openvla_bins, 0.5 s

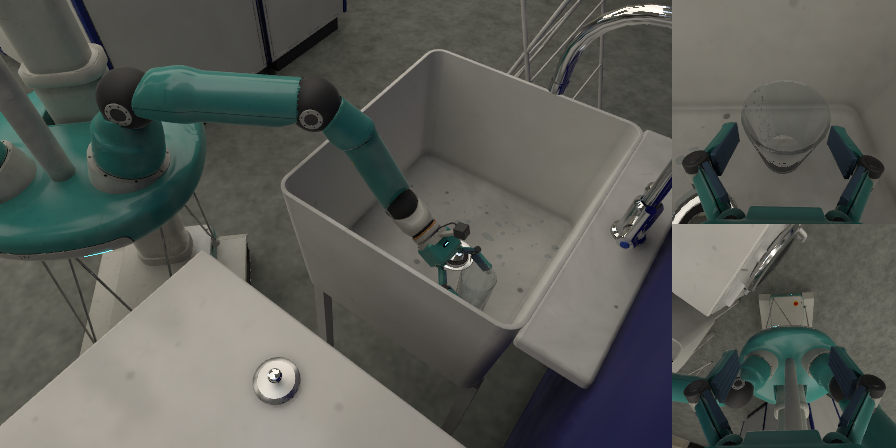R -529 -88 518, 4 61 79, -99 11 -3, 96. L 288 130 1015, 67 74 1, -67 61 -43, 96. Camera 980, -4 -61 -79

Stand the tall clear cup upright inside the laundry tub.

128 128 128 128 128 128 255 108 68 89 127 127 124 255
